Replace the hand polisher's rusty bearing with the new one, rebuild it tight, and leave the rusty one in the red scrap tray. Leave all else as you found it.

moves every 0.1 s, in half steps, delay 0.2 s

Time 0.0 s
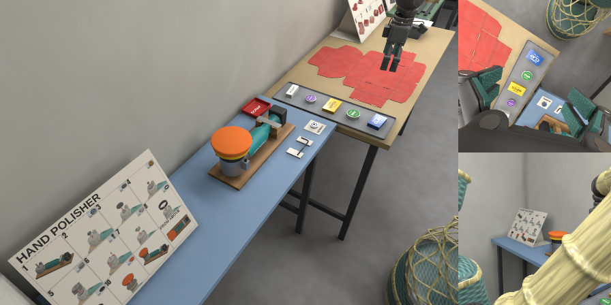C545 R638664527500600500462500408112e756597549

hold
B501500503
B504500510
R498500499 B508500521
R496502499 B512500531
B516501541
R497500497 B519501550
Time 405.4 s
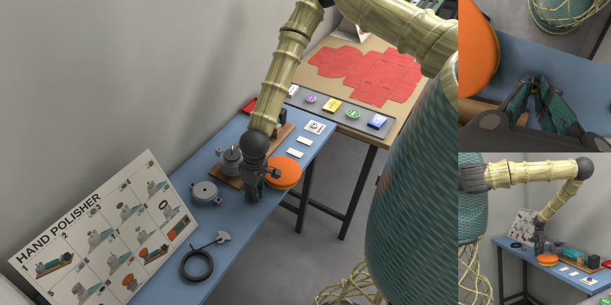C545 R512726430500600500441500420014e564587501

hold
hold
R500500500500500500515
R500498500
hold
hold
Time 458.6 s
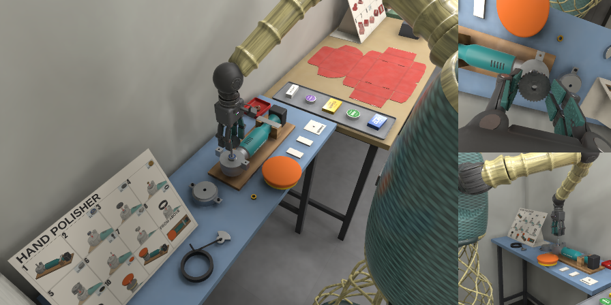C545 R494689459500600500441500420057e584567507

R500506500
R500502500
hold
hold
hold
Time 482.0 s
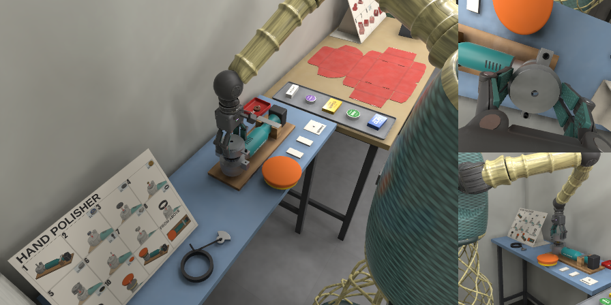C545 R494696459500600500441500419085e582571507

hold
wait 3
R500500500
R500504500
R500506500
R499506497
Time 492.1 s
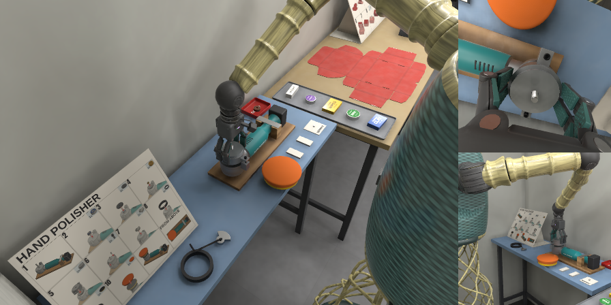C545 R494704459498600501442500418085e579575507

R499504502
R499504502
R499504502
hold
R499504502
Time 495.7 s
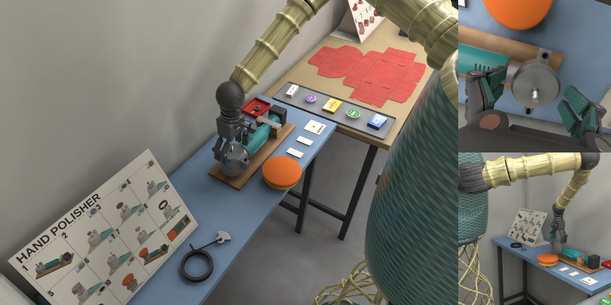C545 R494703460498600501437500422101e579574507

R495452482499510496490
R494474465499492491500
R493490450498478487491e460502481
R491500443498470487500
R491502443498470487492
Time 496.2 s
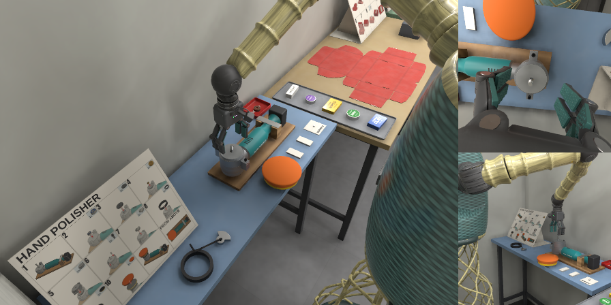C545 R493689455502600501428502430090e580566505

R491500443498470487500
R491500443498470487491
R491502443498468487500
R491504443498470487492
R491504443498470487500
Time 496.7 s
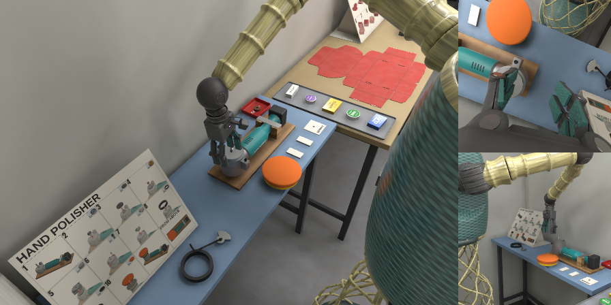C545 R491689442513599501448508415070e566567498

R491504443498470487492
R491504443498470487500
R490506445498470487494
R488512444498470487500
R486520443498470487495
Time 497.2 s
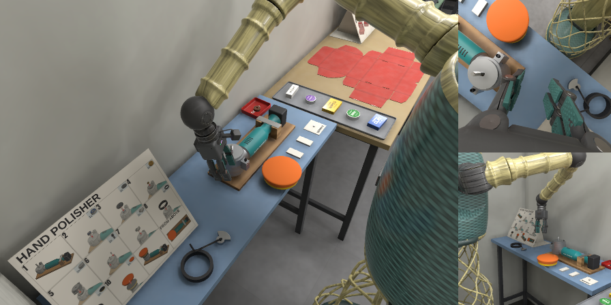C545 R489690425526596505479511403048e551570489

R484524443498470487500
R485526441498470487494
R485526441498470487500
R483526440497470489495
R482526442497470489500
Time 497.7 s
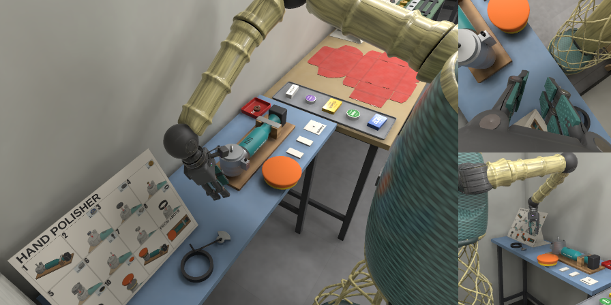C545 R485695410536593512509509401030e535577476

R484528445498470487494
R484526445498470487500
R484526443497470489495
R485528447499472489500
R489532455499474489500
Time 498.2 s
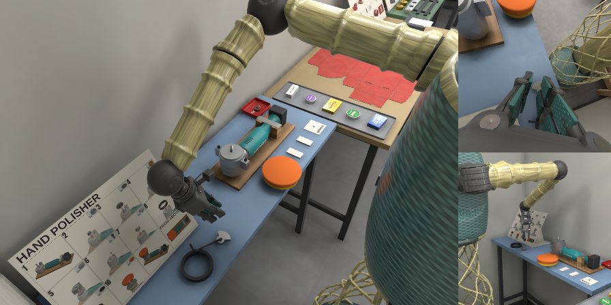C545 R481702396542589520534505406019e521587460

R494540473
R499548489498494499500
R501542498
R501532498
R500516500
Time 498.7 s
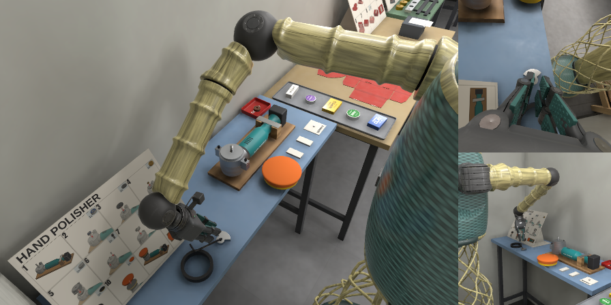C545 R478712384545585527553499415013e514597448

hold
hold
hold
hold
hold
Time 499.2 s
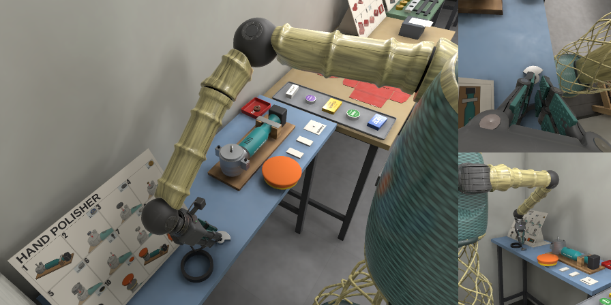C545 R478717384544585527553499415013e513600447

R499504497
R498508499
R500510500
R500512500
R498516499
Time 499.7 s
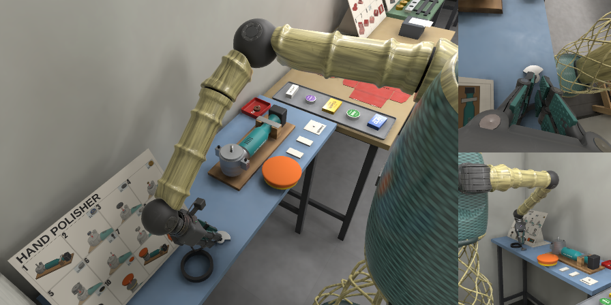C545 R478717384544586527553499415013e513600447

R496516499
R498514499
R500510500
hold
hold
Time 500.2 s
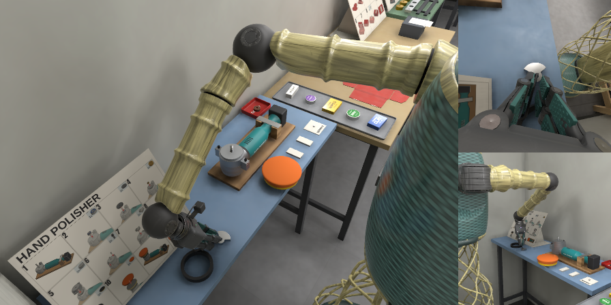C545 R477721384544585527553499415013e513603446

R500500500500500500486
Re497494495
hold
hold
hold
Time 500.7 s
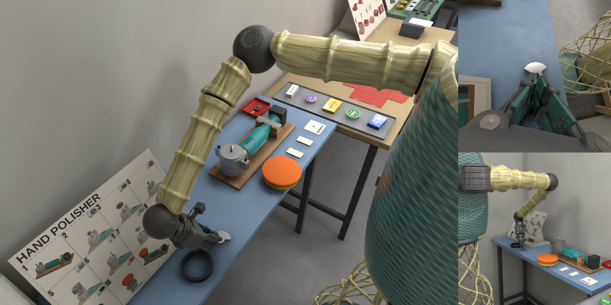C545 R477722384544585527553499415006e512603446

R500500500
hold
hold
hold
hold
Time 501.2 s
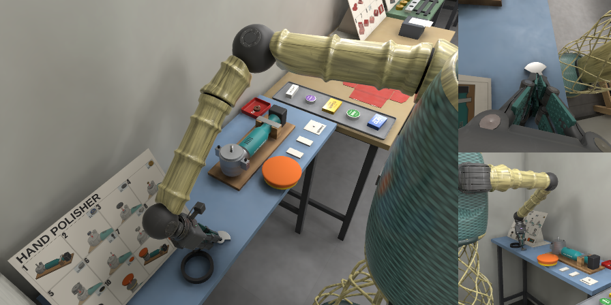C545 R477722384544585527553499415004e512603446

R500490500
R500478500
R498466499
R498458499
R498462499
R500474500
R498486499
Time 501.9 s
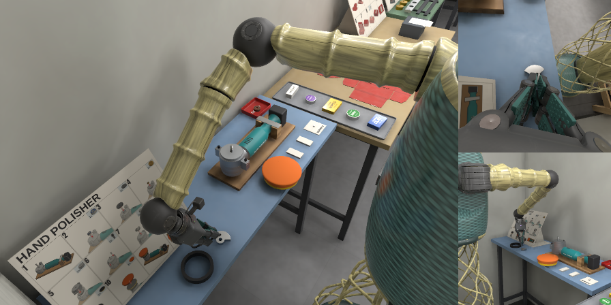C545 R477715384544586527553499415004e513598447

hold
R500500500
hold
hold
hold
R506492506500502506500
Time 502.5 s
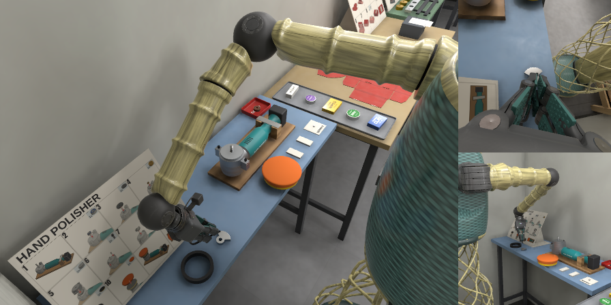C545 R477712384544585527553499415004e513596447

R514482517498506514500
R523470526495508522500
R530462532492510527500
R531460535491510529500
R529460534491510529500
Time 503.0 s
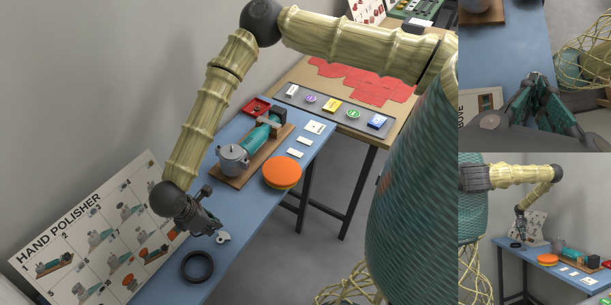C545 R480708388534591524550504413004e517590454

R527460534493512529500
R527458534493512529500
R527460536492510531500
R528464538491510529500
R527474542491510529500
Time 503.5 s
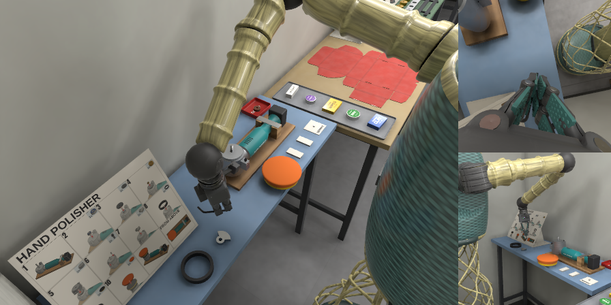C545 R487698397512598515540510409004e533576474

R523482547493512529500
R522486551493512529500
R521488553493510529500e590506568
R523490553492510531500
R523490555492510531500
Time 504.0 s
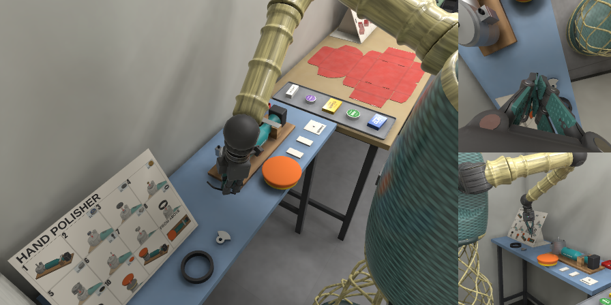C545 R494691410483598508526512404004e554569491

R524488556492510531500
R525490554493510529500e613542560
R524488551493510529500e616552557
R521488553492512531500
R522488551494512532500
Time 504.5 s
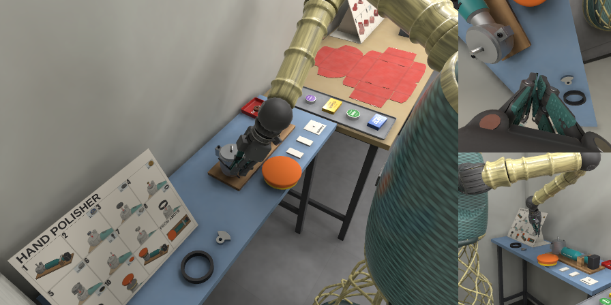C545 R501688425456590504513511401004e582576508

R524492550494510532500
R521490553492510531500e630564526
R523490553492510531500e636568520
R523492553492510531500
R522494551492510531500
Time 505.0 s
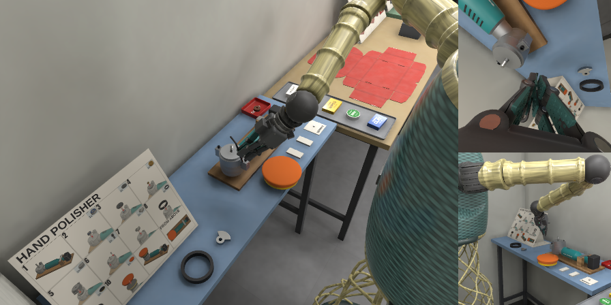C545 R507685439433574504501506400004e614590518

R517502539494508525500
R511512526497506518500
R503522516499504510500
R500528506
R499532502
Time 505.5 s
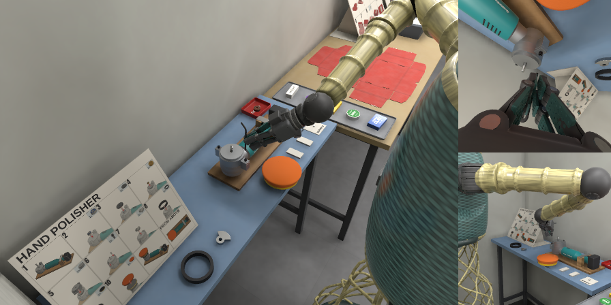C545 R511685450419558506493500400004e641604519

R500532500
R501526498
R501518498
R500510500
hold
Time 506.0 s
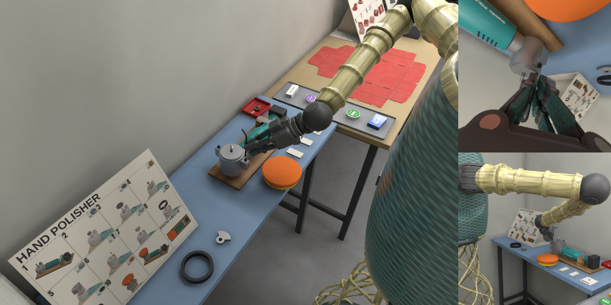C545 R511693450418558506492500400004e641609519

hold
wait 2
R499500497
R499502497
R499504497e503510499
R499504497
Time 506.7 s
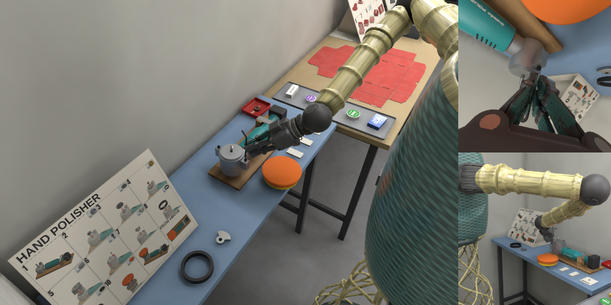C545 R511694450419558506492500400004e640610519

R501506498
R500506500
R498504499
R499502497
hold
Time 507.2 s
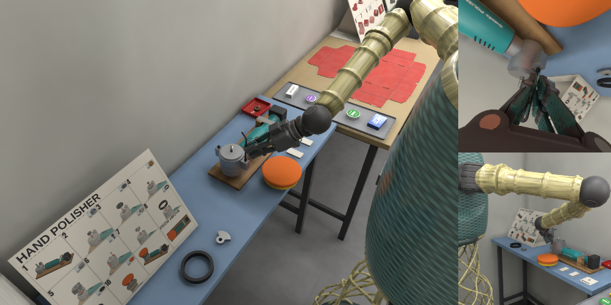C545 R511695450419558506492500400004e640611519

R501500498
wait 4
R500502500
R498504499
R498506499
R501506498
hold
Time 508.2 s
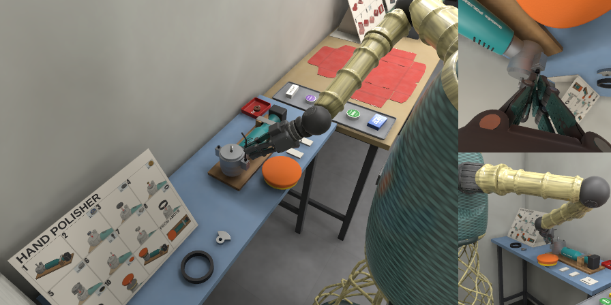C545 R511696450418558506492500400004e640612519

hold
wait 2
R500508500
R500510500
hold
R500512500
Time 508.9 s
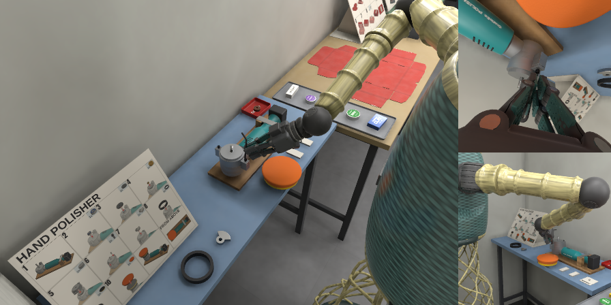C545 R511696450418556506492500400004e640612518

hold
hold
hold
R498508499
R498504499
R498500499
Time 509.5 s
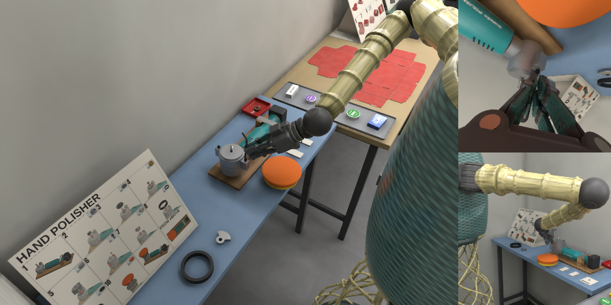C545 R511696450417556506492500400004e641613518

R498498499
R503496499
hold
R503498499
hold
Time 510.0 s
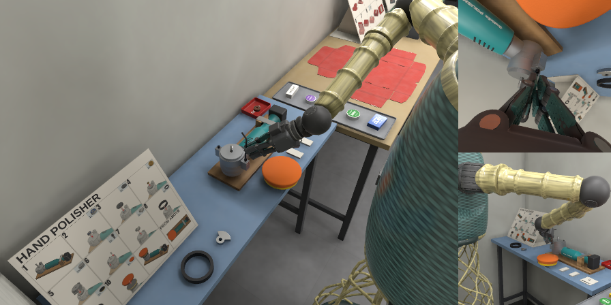C545 R512696450419558506492500400004e640611519

hold
R500502500
hold
R500502500
R500504500
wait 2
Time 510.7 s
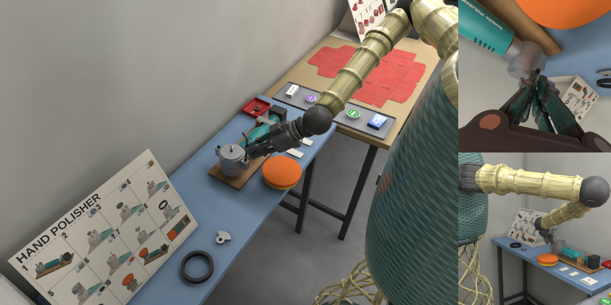C545 R512696450419558506492500400004e640611519

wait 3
R501504498
hold
R500506500
hold
hold
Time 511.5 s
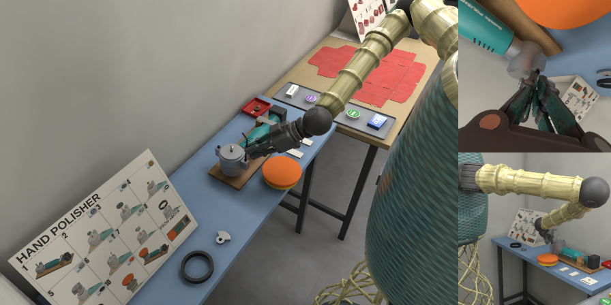C545 R512696450418557506492500400004e640612518

R499506497
hold
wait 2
R499504497
hold
hold
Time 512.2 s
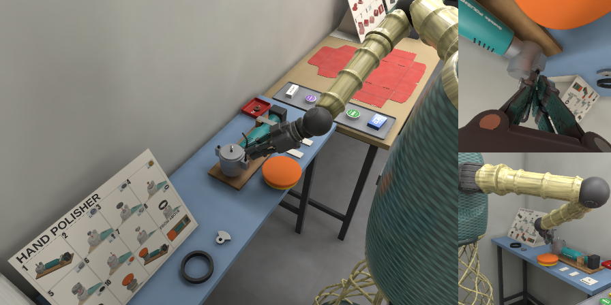C545 R512696450418557506492500400004e640612518

R501504498498506499500
R499504496498510499500
R499502496501512498500
R499502496501512498500
R499502496499512497500
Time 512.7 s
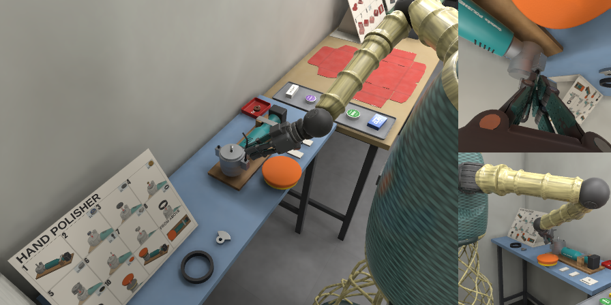C545 R512696450418557509488500401004e639613518

R499502497498510499500
R499502497498506499500
Re498506499
hold
hold
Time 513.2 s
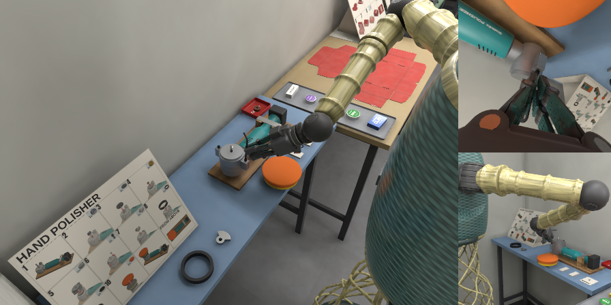C545 R512696449420557517479500402004e635615518

hold
R499502497501506498500
R499502496501510498500
R499502496500512500500
R499502496500512500500
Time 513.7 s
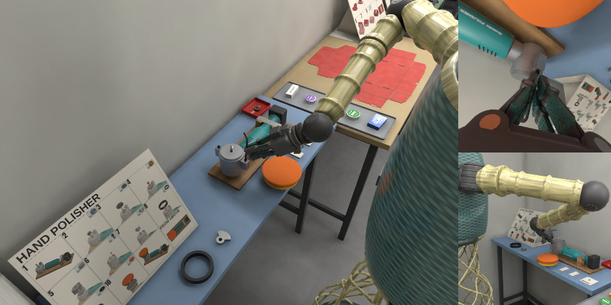C545 R512696449420557518478500402004e634616518

R499502496498512499500
R499502496498512499500
hold
hold
hold
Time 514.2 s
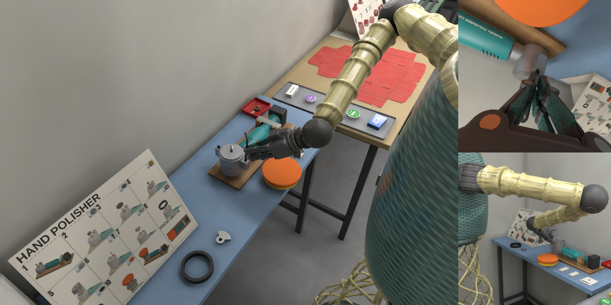C545 R511696449423557528466500406004e628619518

R501502498501506498500e492510498
R499502497501510498500
R499502496499512497500
R499502496498512499500
R499502496500512500500
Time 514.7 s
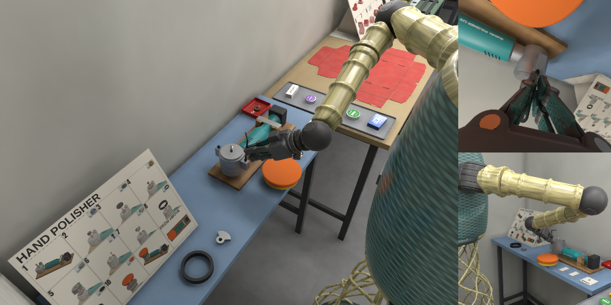C545 R511696448424557532462500408004e626621518

R499502497500512500500
R499502497
hold
hold
R498504499499500497500
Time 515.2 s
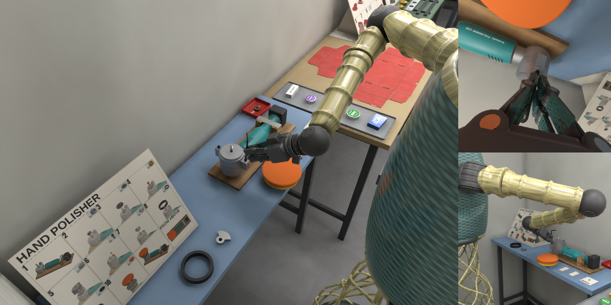C545 R511696448428557539453500412004e620624517

R498506499
hold
R500504500
hold
hold
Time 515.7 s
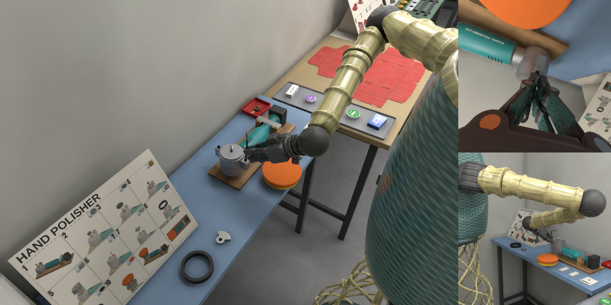C545 R511697448428558539452500412004e620624517

hold
R498504499498506499500
R496504499499510497500
R496504499499516497500
R494504498499520497500e461524492
R495504496499524497500e457528491
